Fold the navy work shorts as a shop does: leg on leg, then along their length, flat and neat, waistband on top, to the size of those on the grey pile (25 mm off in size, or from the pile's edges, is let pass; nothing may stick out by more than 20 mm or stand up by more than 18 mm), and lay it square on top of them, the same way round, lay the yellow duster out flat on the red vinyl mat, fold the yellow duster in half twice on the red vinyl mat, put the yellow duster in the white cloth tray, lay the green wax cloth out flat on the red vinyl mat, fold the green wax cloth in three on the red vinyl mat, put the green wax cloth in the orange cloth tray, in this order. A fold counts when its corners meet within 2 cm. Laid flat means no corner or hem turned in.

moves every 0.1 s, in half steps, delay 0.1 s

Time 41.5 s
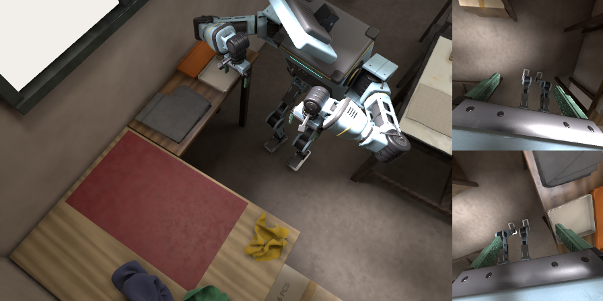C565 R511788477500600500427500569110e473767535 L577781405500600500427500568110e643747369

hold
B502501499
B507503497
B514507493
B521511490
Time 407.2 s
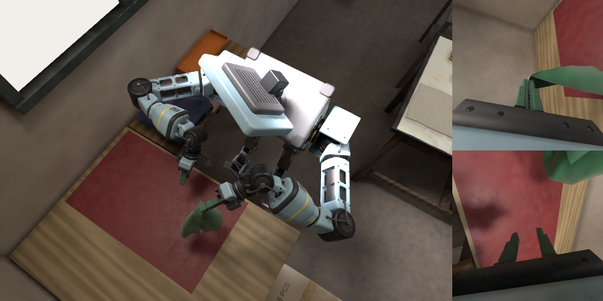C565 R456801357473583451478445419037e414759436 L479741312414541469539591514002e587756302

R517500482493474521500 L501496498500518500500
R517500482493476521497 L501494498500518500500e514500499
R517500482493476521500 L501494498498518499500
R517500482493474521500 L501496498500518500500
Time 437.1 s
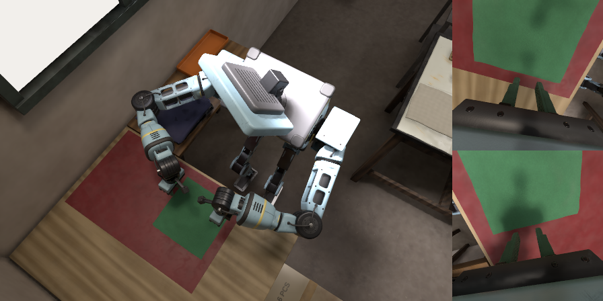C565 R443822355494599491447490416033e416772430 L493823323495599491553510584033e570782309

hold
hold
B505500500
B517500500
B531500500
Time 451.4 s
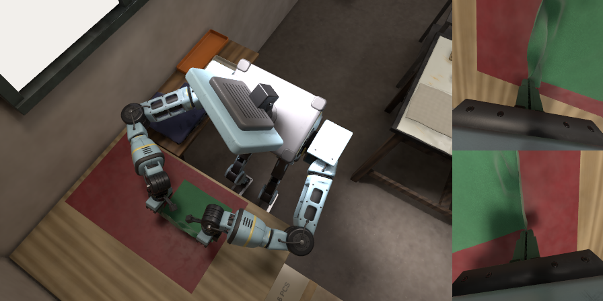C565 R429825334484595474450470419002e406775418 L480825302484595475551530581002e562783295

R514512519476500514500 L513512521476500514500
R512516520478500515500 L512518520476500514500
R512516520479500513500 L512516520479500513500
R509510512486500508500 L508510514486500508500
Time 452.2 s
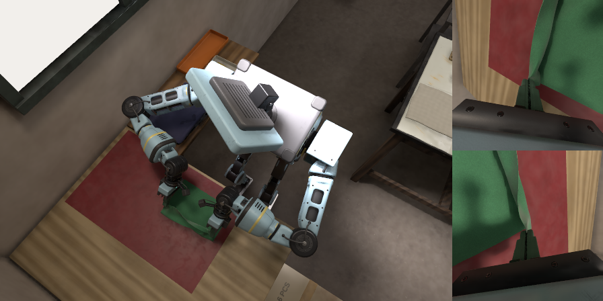C565 R434828341470583453456444430002e405778429 L484828308470583453544556570002e566786294

hold
R500494500496500503500 L500486500496500503500
R500488500493500505500 L500472500493500505500
R497486501493500505500 L502464501493500505500
R497486501493500505500 L502466501493500505500
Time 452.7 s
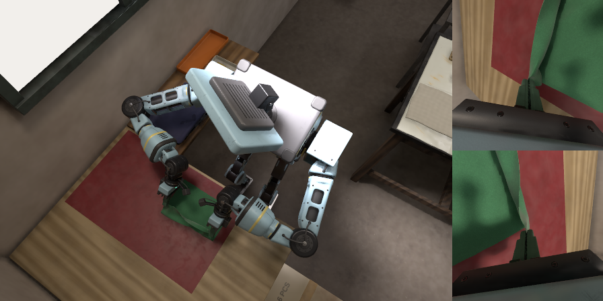C565 R434827340469581451457442431002e404778429 L484825308469581451543558569002e566785294

L500480500
R500498500
hold
hold
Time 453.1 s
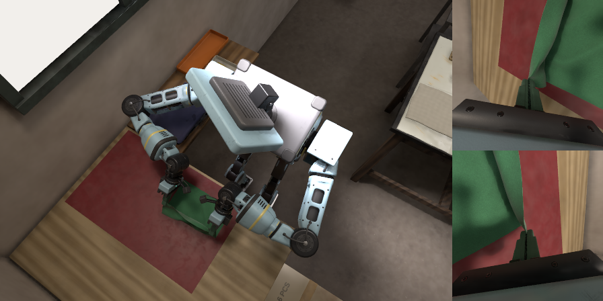C565 R433825341467579448458439433002e404778430 L484821308467579448542561567002e566783294

hold
hold
R498500499497500501500 L497500494490500506500
R497500498495500502500 L492502489479500513500
R497502496494500503500 L492502486475500516500
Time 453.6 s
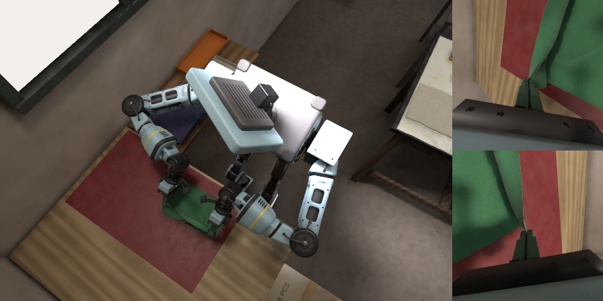C565 R433825340467578447458438434002e404778430 L484821307465575444540566564002e566783294

R497502496 L493502487475500516500
R497500496496500503500 L493502487475500516500
R496500495495500504500 L493502487475500516500e496504503
R497502496495500504500 L492500489475500516500
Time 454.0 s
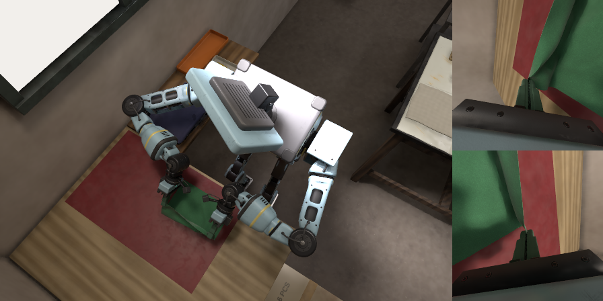C565 R432825339465576445460435436002e404779431 L482821304457559431531581550002e566785294

R497502496496500503500 L492500489474500518500
R497500496494500503500 L494502490475500516500
R497500496 L494502490476500514500
R497500496496500503500 L497500494485500510500
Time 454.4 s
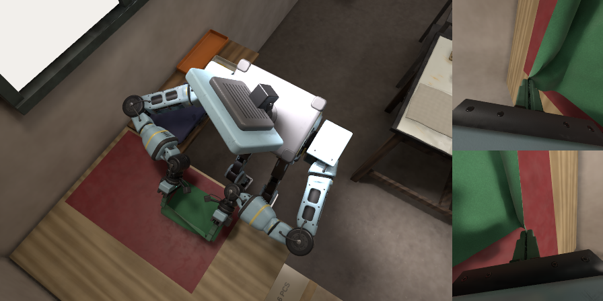C565 R432826339464573442461431438002e404780431 L480821302451539422521592533002e565787295

hold
R500500500500500500500
L500500500
hold
R500500500 L502500501
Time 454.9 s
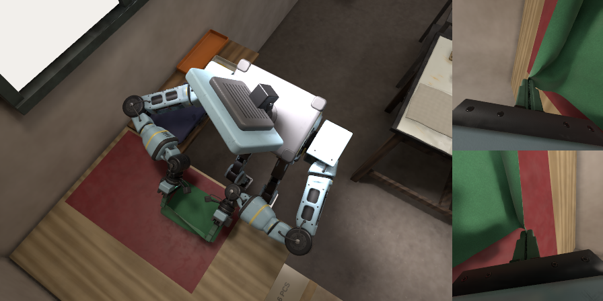C565 R432826338463572441462431439002e405780431 L480821302450534421518594529002e565788295

R503506506497500501500 L507504508497500501500
R508512511496500503500 L512508516
R508514514496500503500 L512508520496500503500
R508514514496500503500 L512510520496500503500e493506505
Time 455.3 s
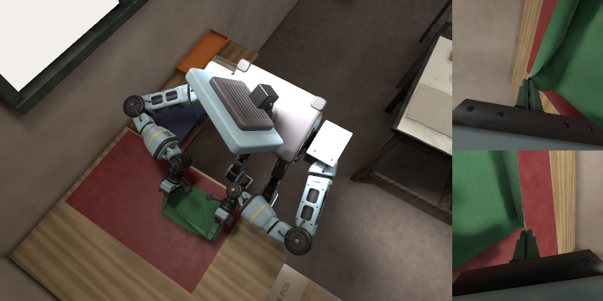C565 R433827340463571440462429440002e405781432 L482822304449533420517594528002e565789296

R508516514496500503500 L513514521
R508518514496500503500 L513514521
R510518515496500503500 L513516521
R512518516496500503500 L512516520
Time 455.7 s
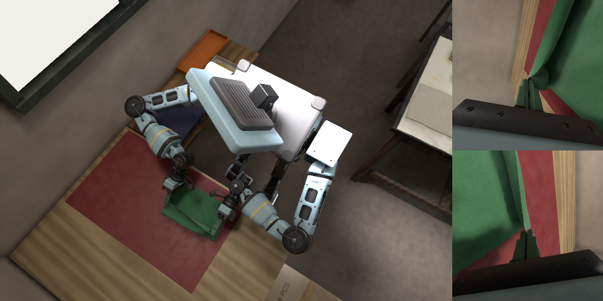C565 R435831343462568438464427442002e405784434 L485825309449531420517595527002e564792297

R508518514 L512518520504498497500
R508520511 L511520518507500495500
R509520509e502506501 L509522517508500493500
R509518509 L510520515507500495500
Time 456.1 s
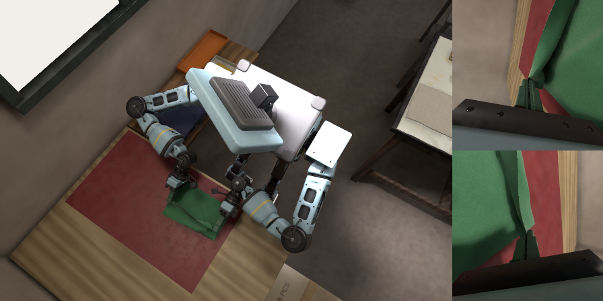C565 R436835346461567437464426443002e406787436 L487829313450536421519593530002e564795299

R505512507 L506510510506500497500
hold
R500500500 L500500500500500500500
hold
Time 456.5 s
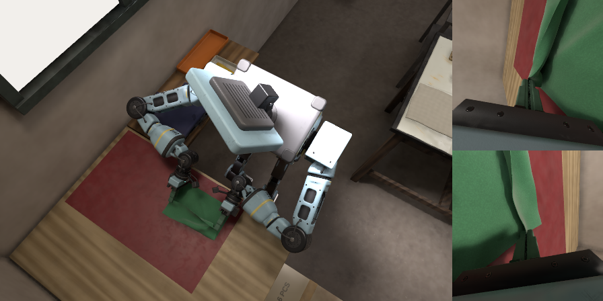C565 R437837347461567437464426443002e406788436 L488831315451540422521592533002e564797299

hold
hold
R497490494 L492490489494500503500
R493480487 L485480478489500508500
R490478485 L484474475486500508500e494480494
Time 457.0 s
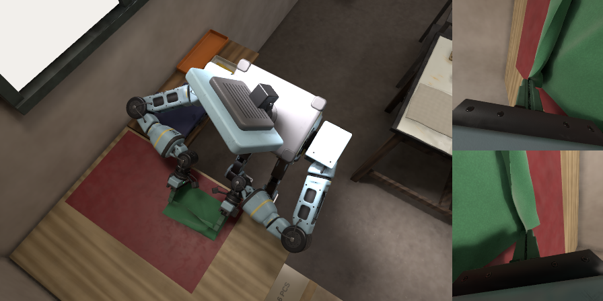C565 R437835346461567437464426443002e406787436 L487830313450536421519593530002e564796299

R490478485 L485474473486500508500
R490480485 L482478471488500509500
R492482486 L478482465489500508500
R490482485 L478482462487500507500
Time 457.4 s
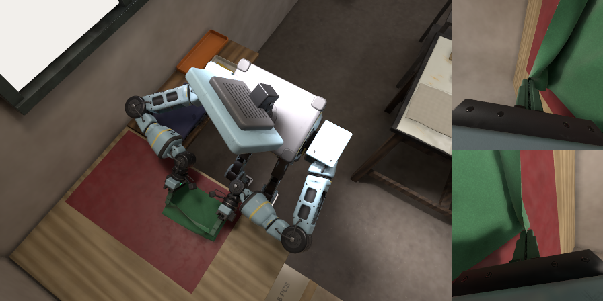C565 R435831343461567437464426443002e405785435 L483825307448525418513597521002e563793298

R492484486 L480486466489500508500e496484495
R496492491 L488492480493500505500
hold
R500498500
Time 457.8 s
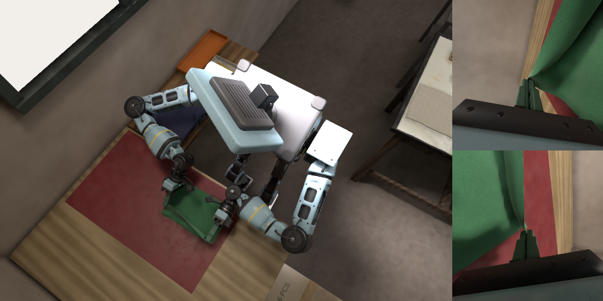C565 R434828340461568437464426443002e405783433 L480822301448517417509598515002e563790297

L500500500
hold
hold
R502506508 L505502507
R507512516 L509506517
